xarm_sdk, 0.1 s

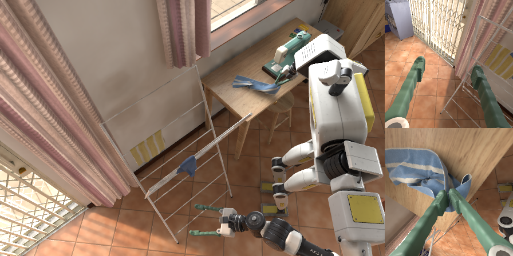R 136 -567 875, 42 -1 -91, -89 21 -41, 2. L 604 519 1266, 91 -8 -42, -9 -100 0, 90. Camera 554 772 2408, 8 -51 -85, -99 -10 -4
right.set_servo_cartesian([135.6, -567.1, 875.2, -155.5, 4.3, -101.3])
right.set_gripper_position(16)
left.set_servo_cartesian([604.2, 519.1, 1266.1, -179.6, -65.5, -5.3])
left.set_gripper_position(614)

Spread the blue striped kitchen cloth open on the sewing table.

right.set_servo_cartesian([158.6, -533.5, 861.2, -155.7, 4.9, -100.6])
right.set_gripper_position(0)
left.set_servo_cartesian([604.5, 519.1, 1265.9, -179.7, -65.5, -5.3])
left.set_gripper_position(610)
